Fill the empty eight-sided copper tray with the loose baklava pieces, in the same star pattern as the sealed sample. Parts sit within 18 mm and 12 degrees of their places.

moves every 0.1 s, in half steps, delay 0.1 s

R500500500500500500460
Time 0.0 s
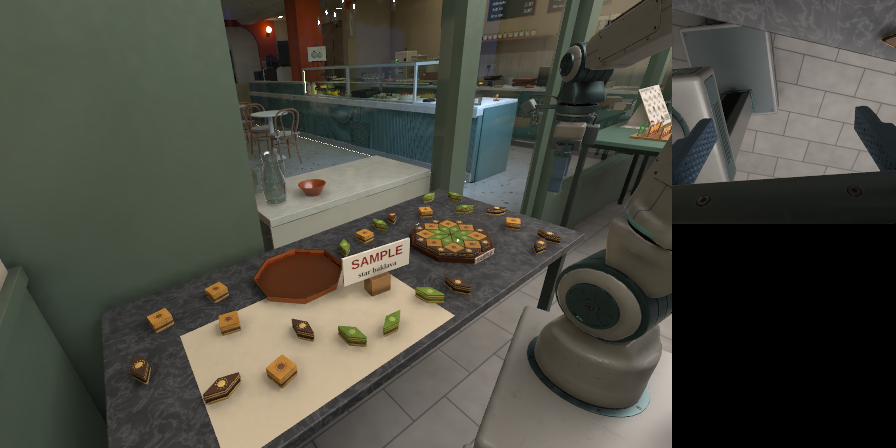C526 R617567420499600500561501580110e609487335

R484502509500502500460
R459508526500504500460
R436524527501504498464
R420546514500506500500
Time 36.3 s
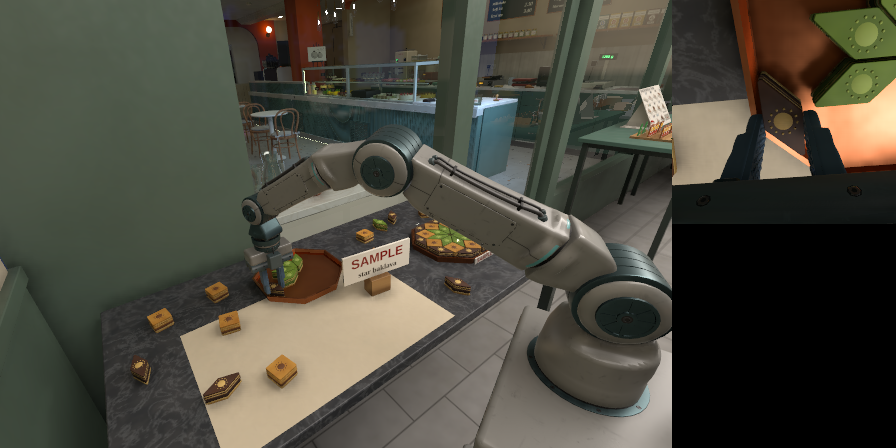C526 R452634424500600500582500557030e519539381

hold
R502500501500500500514
R502500501500500500505
hold
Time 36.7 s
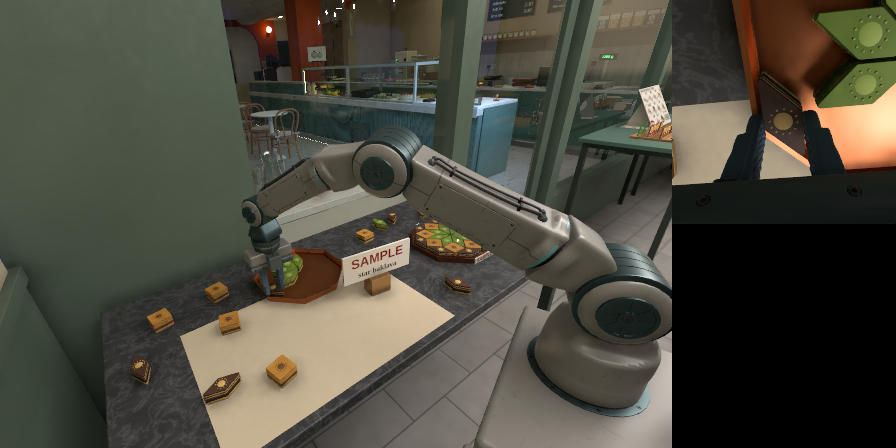C526 R452634424500600500582500557035e519539381

R500500500
R500496500
R500480500
R505462503
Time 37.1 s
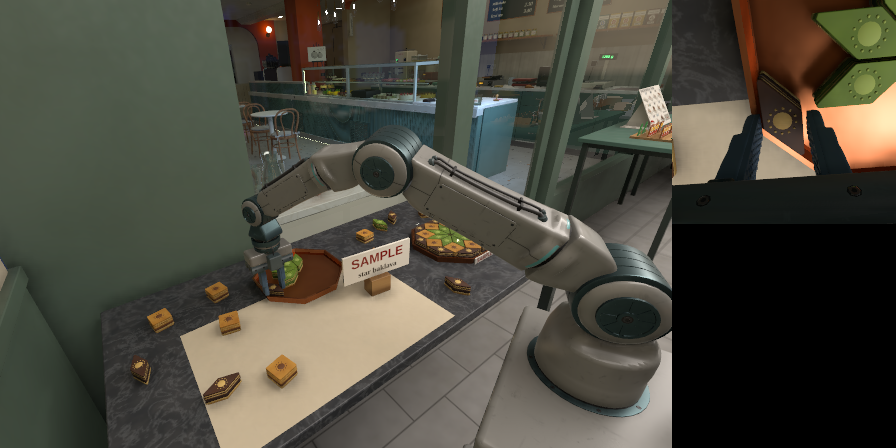C526 R452634424500600500582500557035e519539381

R536460521e521464500
R571472542500498500500
R591480550500494500500
R598482549500494500509
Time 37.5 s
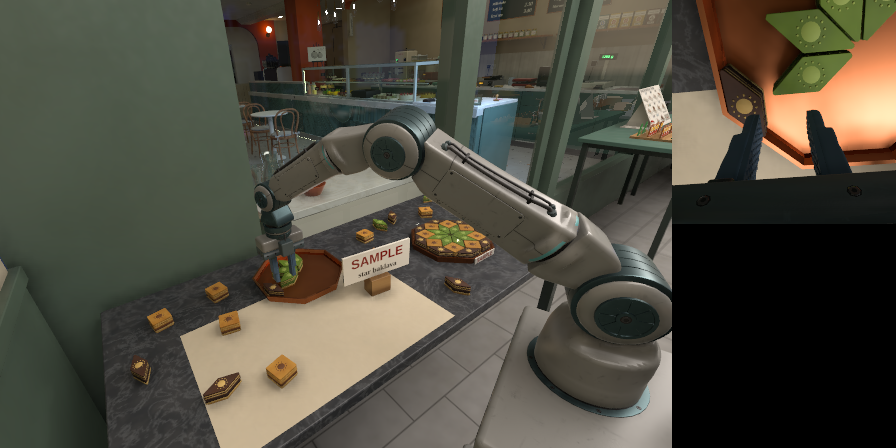C526 R462627430499600500582500558035e524531381

R603486545501496498500
R606488542499494497500
R606490542498494499500
R606492540500496500500
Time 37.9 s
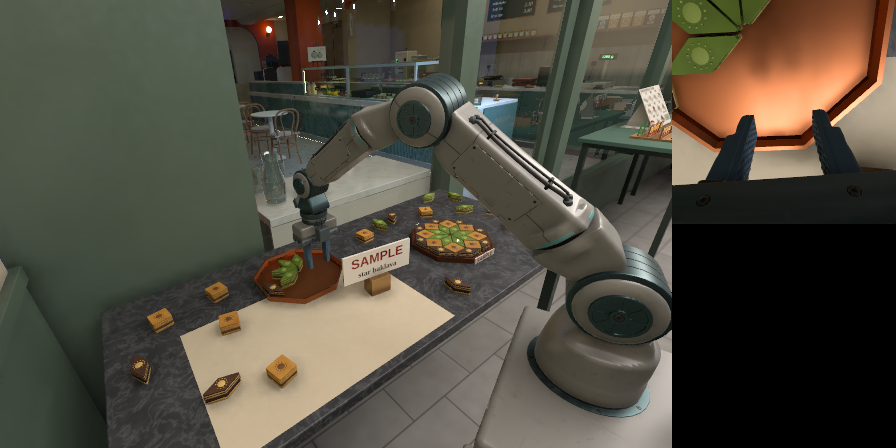C526 R484624439500600500579500561044e535521386

R607494538500496500500
R606494535501494498500
R607494536501494498500
R608494534
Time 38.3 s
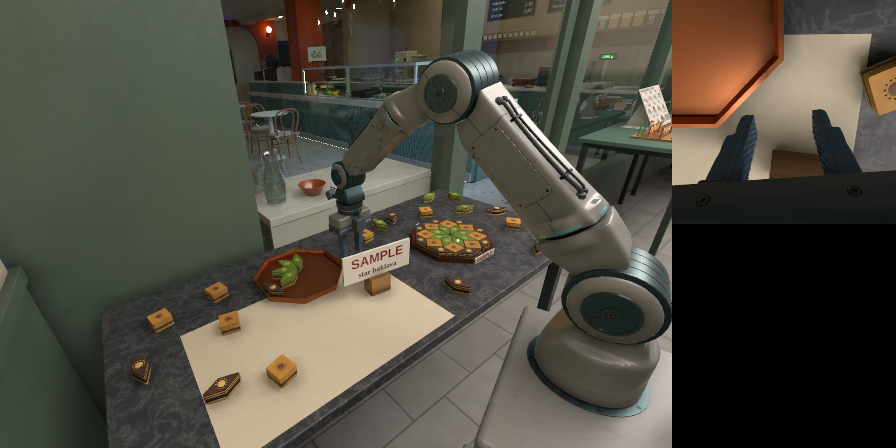C526 R504623446500600500577500564044e547513389

R608494534500496500500
R608496534498494499500
R608498534498494499500
R608498532500496500500
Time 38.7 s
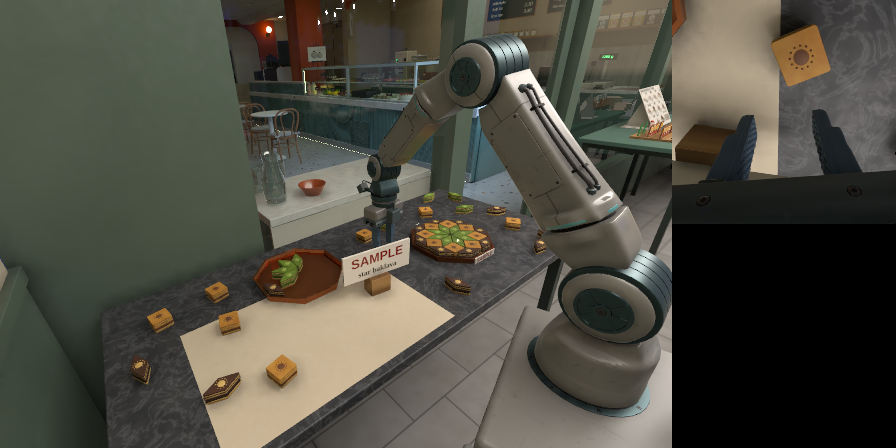C526 R530622454500600500574500567044e559508393

R609498530500496500500
R610498531501494498500
R610500531501494498500
R609500530500496500500
